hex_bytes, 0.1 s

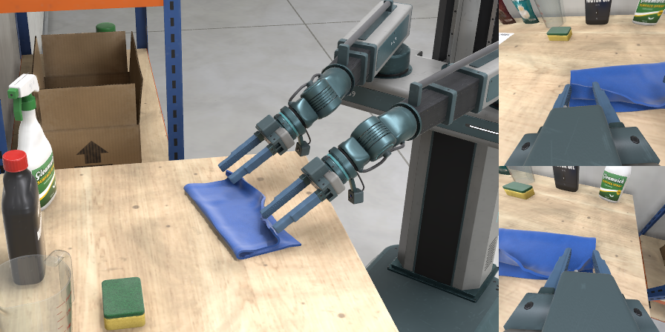R -24 836 1463, -77 53 -35, -42 -1 91, 42. L 60 836 1288, -77 53 -36, -42 0 91, 42. Camera 1786, 1 49 87, 100 -2 0

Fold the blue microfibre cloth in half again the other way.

7F07FE7D78008008007B07E98017DA8008008007AD
